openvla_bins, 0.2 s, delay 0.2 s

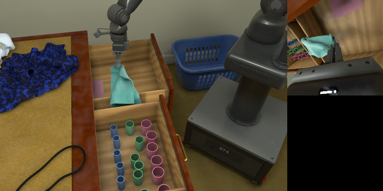R -113 -138 1195, -7 81 58, -8 -58 81, 5. Camera 977, 0 -69 -73

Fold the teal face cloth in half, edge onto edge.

124 125 156 130 128 128 0
